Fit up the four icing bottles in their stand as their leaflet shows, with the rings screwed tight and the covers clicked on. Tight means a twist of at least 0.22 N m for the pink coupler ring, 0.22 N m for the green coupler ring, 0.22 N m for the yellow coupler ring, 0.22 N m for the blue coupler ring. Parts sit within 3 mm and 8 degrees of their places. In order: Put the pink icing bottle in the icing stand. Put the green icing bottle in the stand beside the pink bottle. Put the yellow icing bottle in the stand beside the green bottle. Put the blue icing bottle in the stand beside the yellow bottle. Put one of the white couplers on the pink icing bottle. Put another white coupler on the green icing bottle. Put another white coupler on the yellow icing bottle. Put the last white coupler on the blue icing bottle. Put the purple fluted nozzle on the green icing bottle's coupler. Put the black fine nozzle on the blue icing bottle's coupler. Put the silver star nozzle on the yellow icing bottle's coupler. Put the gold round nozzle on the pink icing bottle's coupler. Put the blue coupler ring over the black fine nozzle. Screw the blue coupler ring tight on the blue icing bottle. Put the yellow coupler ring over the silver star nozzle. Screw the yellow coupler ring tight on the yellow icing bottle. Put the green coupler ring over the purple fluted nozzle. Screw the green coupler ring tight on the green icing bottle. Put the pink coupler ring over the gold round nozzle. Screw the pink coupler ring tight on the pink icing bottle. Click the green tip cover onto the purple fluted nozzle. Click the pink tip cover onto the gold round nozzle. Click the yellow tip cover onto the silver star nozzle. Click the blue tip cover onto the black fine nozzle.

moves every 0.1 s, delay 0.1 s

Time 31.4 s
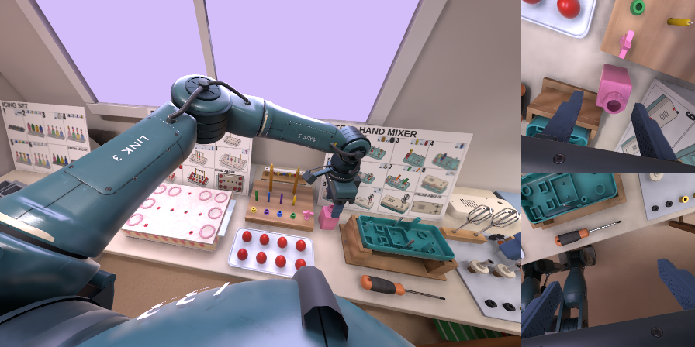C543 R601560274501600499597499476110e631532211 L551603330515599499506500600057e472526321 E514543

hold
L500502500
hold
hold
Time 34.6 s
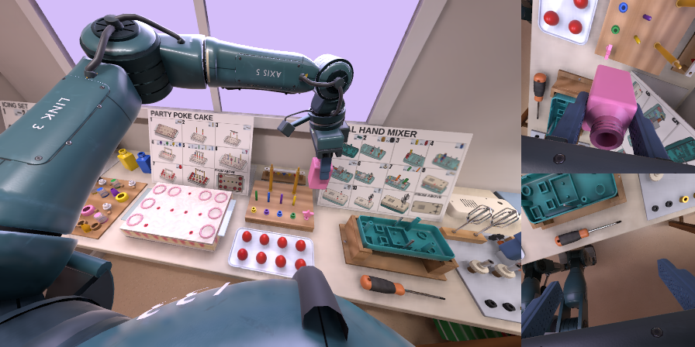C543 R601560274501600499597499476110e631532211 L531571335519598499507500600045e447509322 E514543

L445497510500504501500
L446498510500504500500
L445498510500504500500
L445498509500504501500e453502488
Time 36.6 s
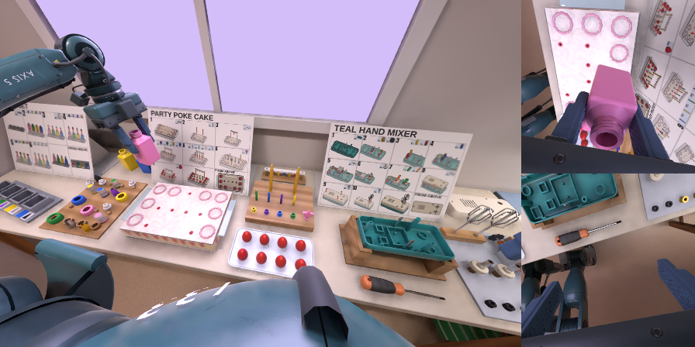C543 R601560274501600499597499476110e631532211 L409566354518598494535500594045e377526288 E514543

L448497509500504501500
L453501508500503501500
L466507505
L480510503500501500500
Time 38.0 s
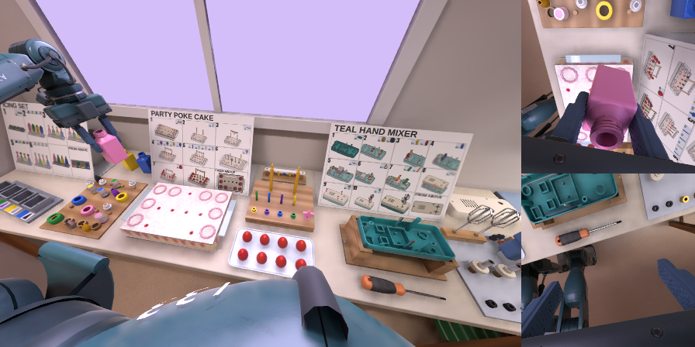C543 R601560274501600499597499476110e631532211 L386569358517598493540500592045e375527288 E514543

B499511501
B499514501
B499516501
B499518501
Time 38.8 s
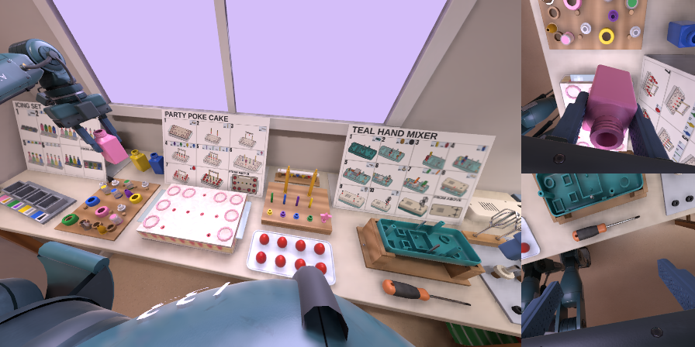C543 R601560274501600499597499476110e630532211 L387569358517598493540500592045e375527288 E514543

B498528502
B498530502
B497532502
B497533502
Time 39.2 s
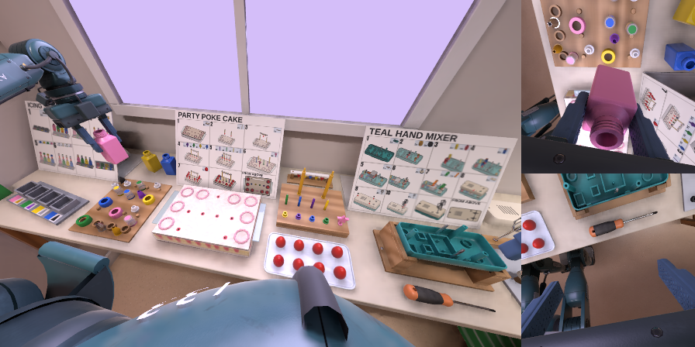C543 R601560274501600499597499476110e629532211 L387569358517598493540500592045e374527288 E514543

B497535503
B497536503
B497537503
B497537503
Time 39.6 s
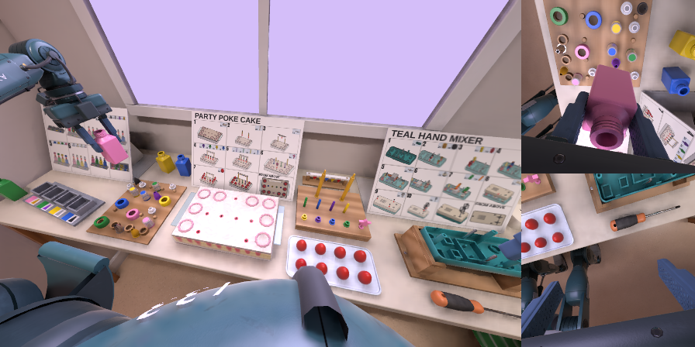C543 R601560274501600499597499476110e629532211 L387569358517598493540500592045e374527288 E514543

B497538503
B497539502
B497539502
B497539503
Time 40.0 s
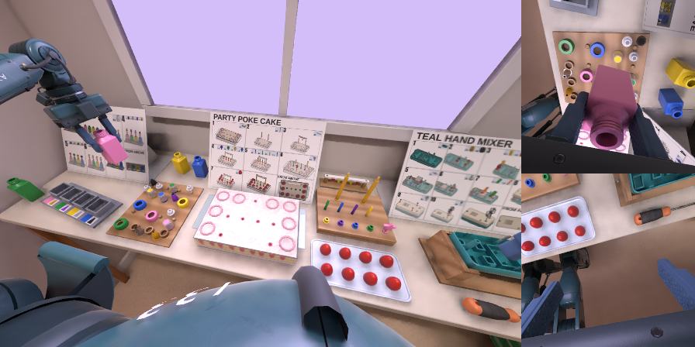C543 R601560274501600499597499476110e629532211 L387569358517598493540500592045e374527288 E514543

B497540503
B497539503
B497538503
B497538503
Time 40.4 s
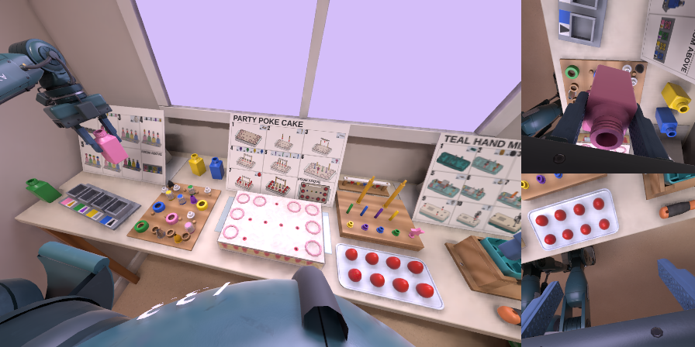C543 R601560274501600499597499476110e630532211 L387569358517598493540500592045e374527288 E514543

B497538503
B497537503
B497536502
B497535502
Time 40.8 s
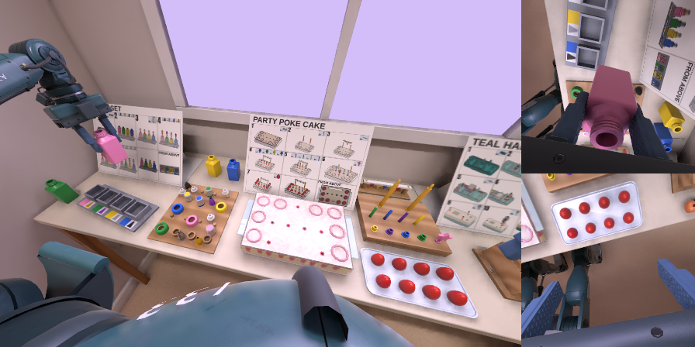C543 R601560274501600499597499476110e629532211 L387569358517598493540500592045e374527288 E514543

B497533503
B497531503
B498530502
B498529502
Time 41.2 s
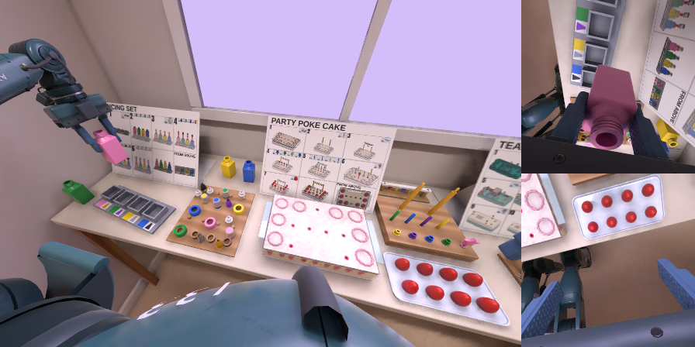C543 R601560274501600499597499475110e630532211 L387569358517598493540500592045e375527288 E514543

B498527502
B498525502
B498523501
B498520501
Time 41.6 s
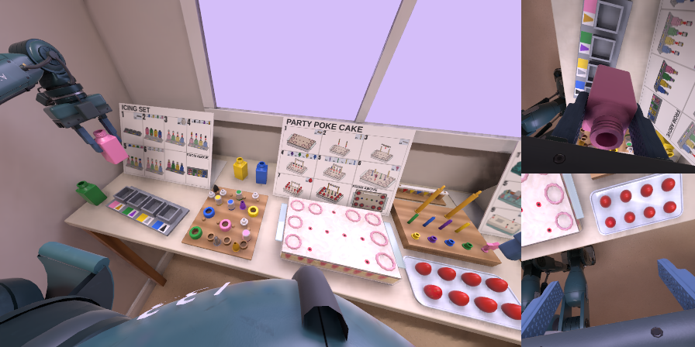C543 R601560274501600499597499476110e630532211 L387569358517598493540500592045e375527288 E514543

B499518501
B499516502
B499513501
B499511501
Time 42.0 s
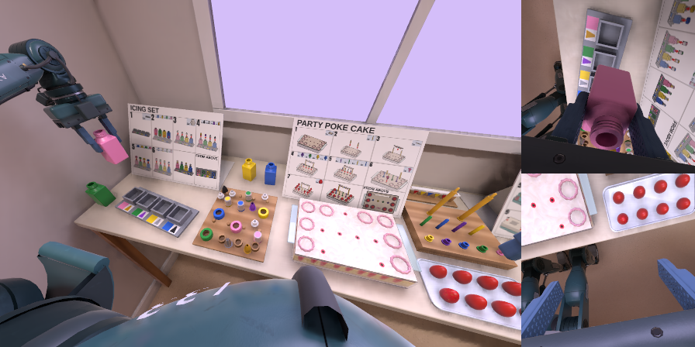C543 R601560274501600499597499476110e631532211 L387569358517598493540500592045e376527288 E514543

B499509501
B499506500
B500503500
hold
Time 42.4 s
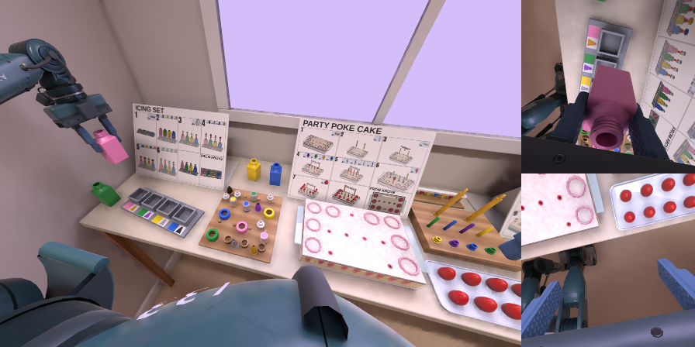C543 R601560274501600499597499476110e632532211 L387569358517598493540500592045e376527288 E514543

hold
hold
hold
E504501
E524503
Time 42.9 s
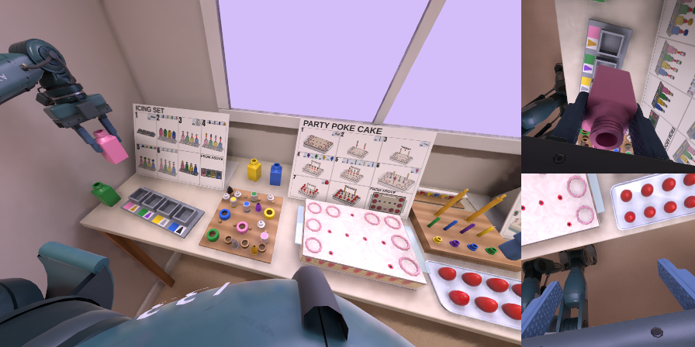C543 R601560274501600499597499475110e631532211 L387569358517598493540500592045e376527288 E514543

E552507
E577510
E584511
E568509
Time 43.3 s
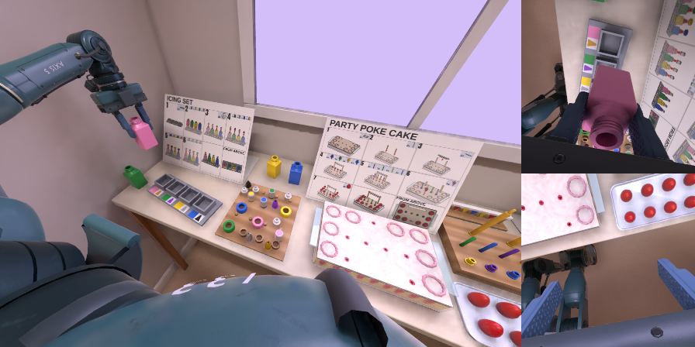C545 R608560250501600499589499454110e623532181 L418568380515598490560500580045e392527314 E527545

hold
hold
hold
hold
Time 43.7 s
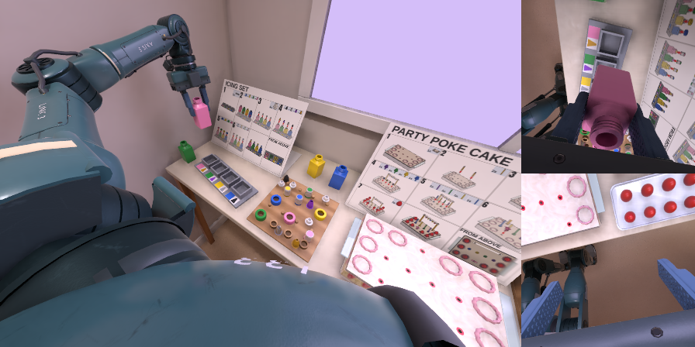C546 R610559230501600499579499439110e612531160 L447568393513598487573500568045e410526332 E538546

hold
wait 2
L500507500
L499517500
L497528500
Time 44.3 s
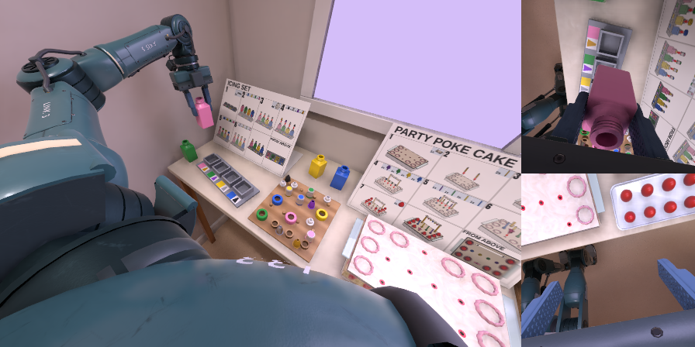C546 R610559229501600499579499438110e612531159 L448570393512598487574500568045e409527333 E538546

L496537501
L495544502
L494546502
L494544501
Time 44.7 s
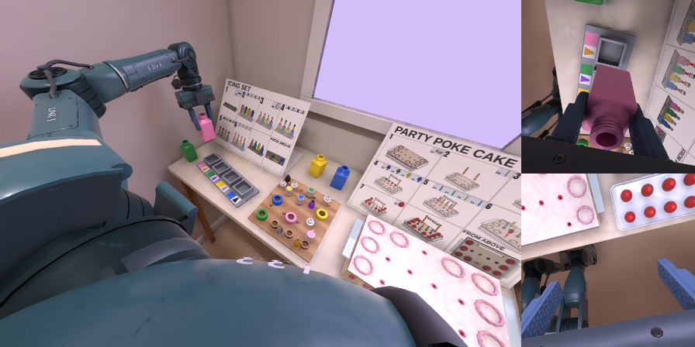C546 R610559229501600499579499438110e612531159 L446588393512598487574500568045e408531332 E538546

L494539501
L497529500
L501520500
L501514500
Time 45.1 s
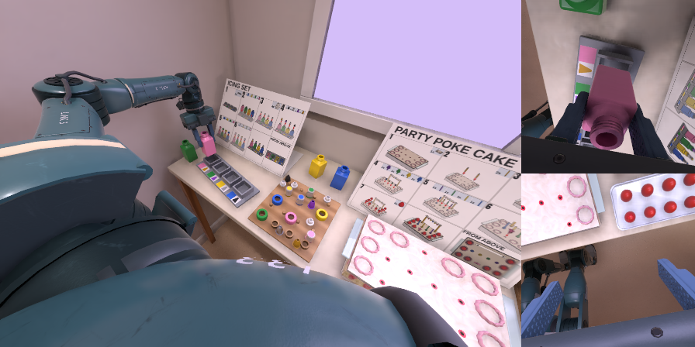C546 R610559229501600499579499438110e612531159 L444603394513598487574500568045e409534333 E538546

L500510500
L500505499
hold
L500499500
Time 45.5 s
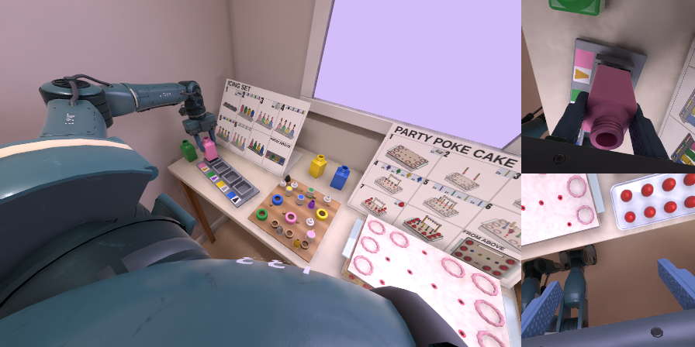C546 R610559229501600499579499438110e612531159 L444607393513598487574500568045e410534333 E538546

hold
L500500500
L501502500500499500500
L502504499500498500500
L502504499
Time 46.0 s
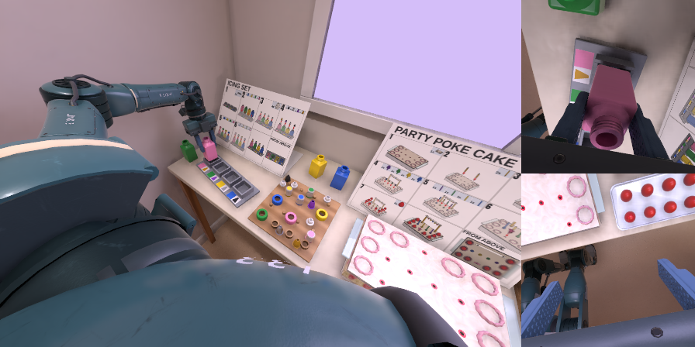C546 R610559229501600499579499438110e612531159 L444608394513598487573500568045e410535333 E538546

L501504500
L501504501
L500504501
L500504500
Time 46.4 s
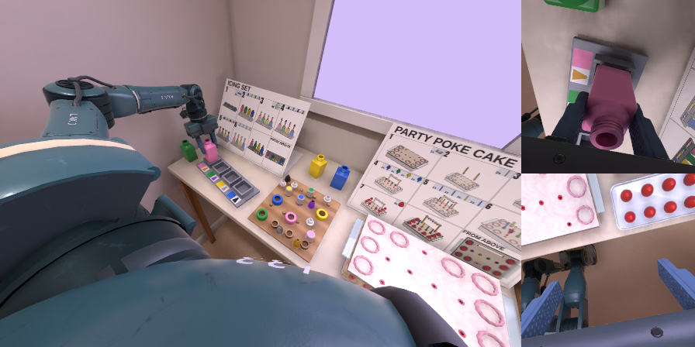C546 R610559229501600499579499438110e612531159 L445610394513598487572500569045e411535334 E538546

L499504500
L499505500
L499505500
L500504500
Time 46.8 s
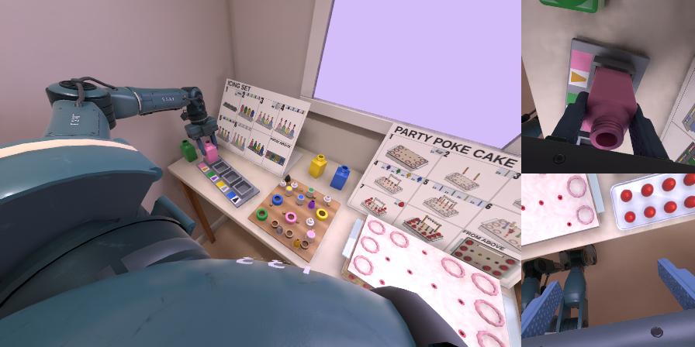C546 R610559229501600499579499438110e612531159 L445613393513598487572500569045e411536334 E538546

L500504500
L500504500
L500505500
L500505500e502498502
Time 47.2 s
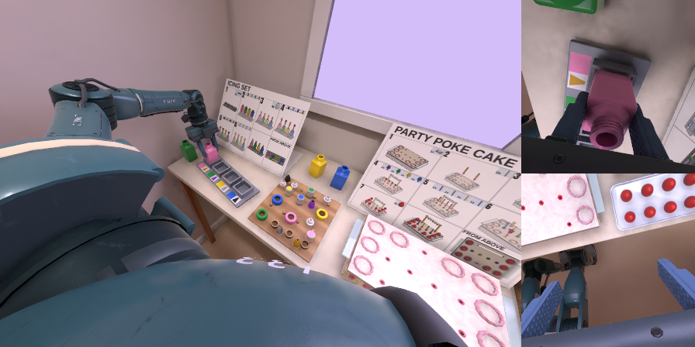C546 R610559229501600499579499438110e612531159 L445615393513598487572500569045e411536334 E538546

L500504500
hold
L500500500
hold
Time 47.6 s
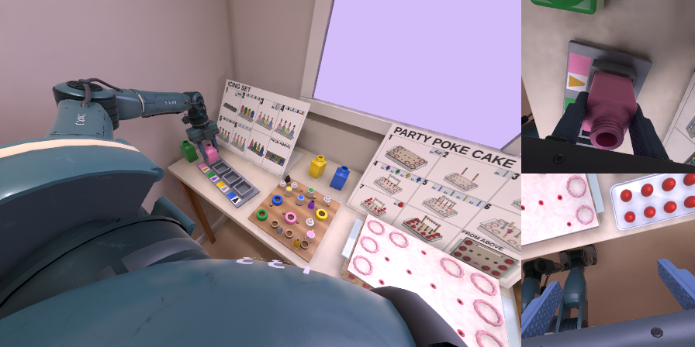C546 R610560229501600499579499438110e612532159 L445616394513598487572500569045e412536335 E538546

hold
hold
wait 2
L500501500500500500514
L500501500500500500509
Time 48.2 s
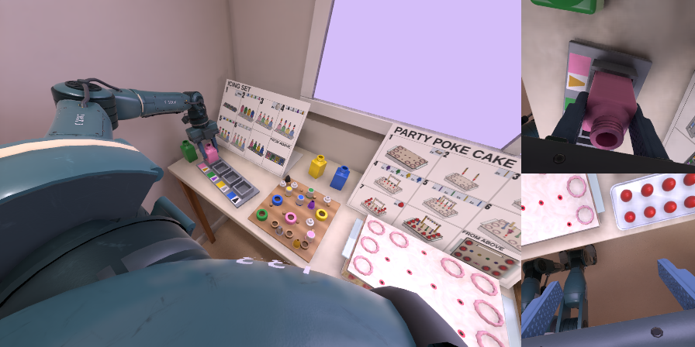C546 R610560229501600499579499438110e612532159 L445615393513598487572500569046e412536335 E538546

hold
hold
L500498500
L500491500
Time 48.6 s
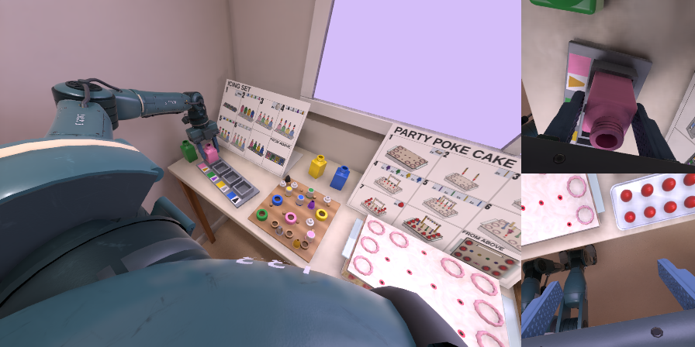C546 R610560229501600499579499438110e612532159 L445616393513598487572500569054e412536335 E538546

L500481500
L495470502502499502500
L489464504505498505504
L480472507509498508500
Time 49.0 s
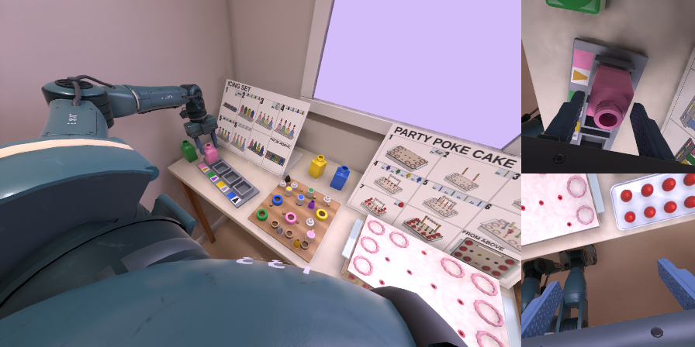C546 R610560229501600499579499438110e612531159 L443606394511599490572500570055e408534332 E538546

L473485509512497511500
L470495510512496513500
L469499510512496513500
L470502510512496513500
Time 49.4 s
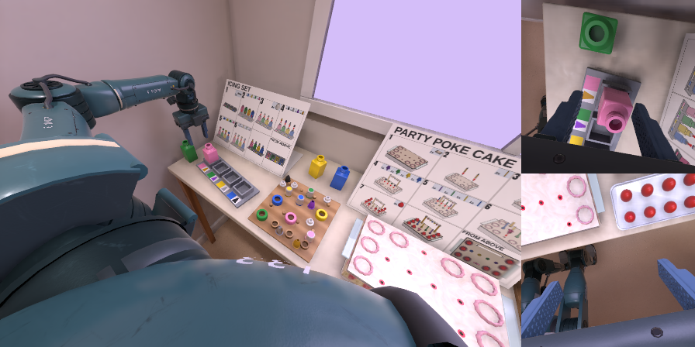C546 R610560229501600499579499438110e612532159 L431599398494600507568499573058e402534327 E538546

L472504509511497513503
L479508507508498510500
L488510504506498506496
L494507502
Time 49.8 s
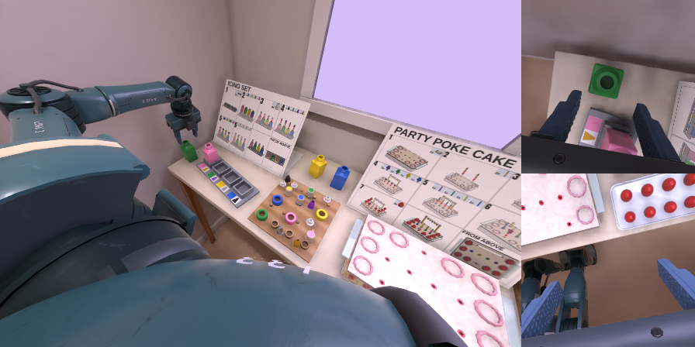C546 R610560229501600499579499438110e612531159 L421602402477595520565500576061e400535325 E538546

hold
hold
hold
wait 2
L498508501500501500500
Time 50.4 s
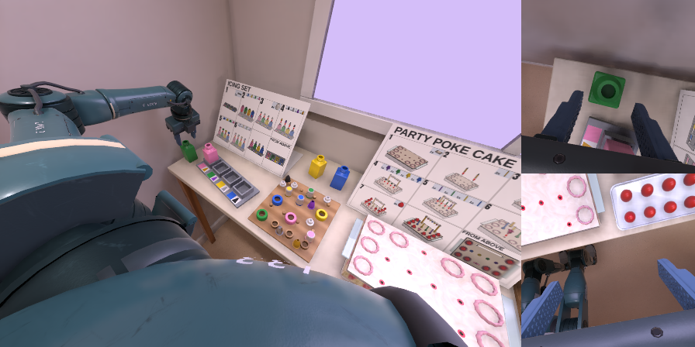C546 R610560229501600499579499438110e612532159 L420603402476595522565499576057e400535325 E538546

L495518503500503501500
L492526505500503501500
L491529506500502500500
L493524504
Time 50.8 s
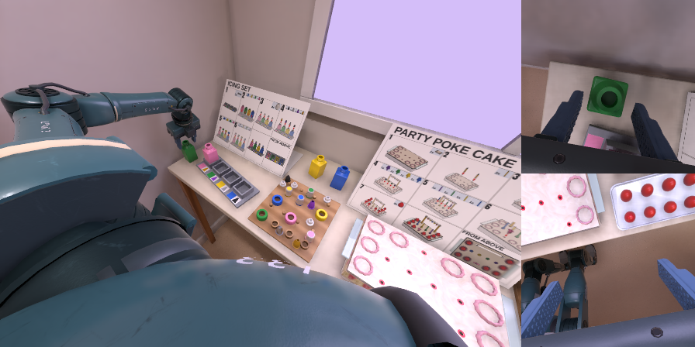C546 R610560229501600499579499438110e612532159 L417612404475594522567500574057e402536327 E538546

L495517503501501500500
L497509502
L499504500500500500500
hold
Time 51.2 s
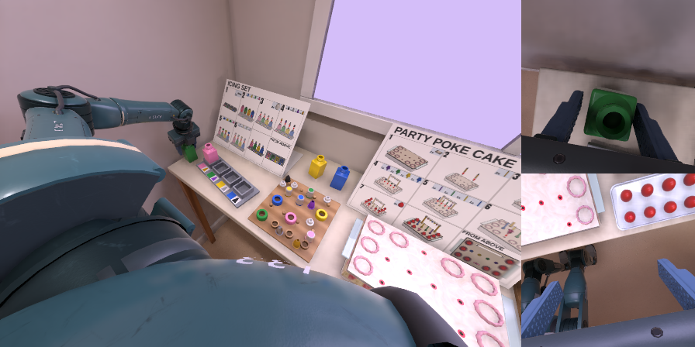C546 R610560229501600499579499438110e612531159 L415618405476594523568499573057e403536328 E538546

hold
L500500500500500500480
hold
hold
